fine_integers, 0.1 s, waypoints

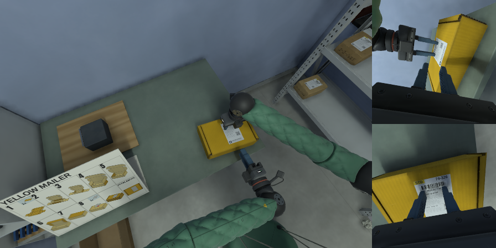R 775 -9 893, 1 0 -100, -11 -99 0, 36. L 632 19 924, 96 -11 -24, -24 3 -97, 25. Base. Camera 569 292 1655, 37 -14 -92, -42 -91 -3
77526,-866,89328,31365,-1743,82,3600,63163,1948,92373,-13209,14792,-11603,2547,0,0,0

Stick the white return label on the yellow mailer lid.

77526,-866,89328,31372,-1755,86,3600,63168,1944,92386,-13217,14796,-11603,2547,-73,-22,0
